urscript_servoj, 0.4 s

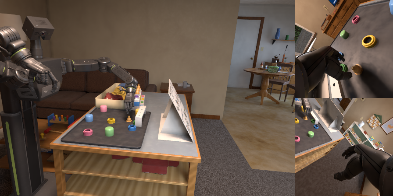R joints 30 127 -24 101 138 -60 -26, 384 -473 333, 0 0 -100, 96 29 0, 56, tips 13 5 105, 20 74 105, 5 74 105, -9 34 55, -18 33 50. L joints 97 28 -115 71 138 -48 -75, 596 75 75, 15 -2 -99, 6 100 -1, 25, tips 13 -13 105, 13 -65 105, 5 -37 62, -8 -34 55, -18 -33 50. Torso joints 668. Base. Camera 839 -1154 521, -10 96 -27, 99 11 4
servoj([0.5236, 2.2144, -0.4246, 1.7681, 2.4072, -1.0406, -0.4488]) # right
rq_move(77) # right
set_thumb([0.013, 0.005, 0.105]) # right
set_index([0.020, 0.074, 0.105]) # right
set_middle([0.005, 0.074, 0.105]) # right
set_ring([-0.009, 0.034, 0.055]) # right
set_little([-0.018, 0.033, 0.050]) # right
servoj([1.6914, 0.4881, -1.9995, 1.2356, 2.4165, -0.8328, -1.3144]) # left
rq_move(176) # left
set_thumb([0.013, -0.013, 0.105]) # left
set_index([0.013, -0.065, 0.105]) # left
set_middle([0.005, -0.037, 0.062]) # left
set_ring([-0.008, -0.034, 0.055]) # left
set_little([-0.018, -0.033, 0.050]) # left
set_torso([0.668])
set_base([0.000, 0.000, 0.0000])

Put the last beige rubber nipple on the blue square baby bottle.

servoj([0.5251, 2.2148, -0.4254, 1.7697, 2.4072, -1.0403, -0.4484]) # right
set_index([0.020, 0.073, 0.105]) # right
set_little([-0.017, 0.033, 0.050]) # right
servoj([1.6556, 0.4149, -1.9502, 1.0651, 2.4445, -1.0250, -1.2584]) # left
set_base([0.000, 0.000, -0.0001])
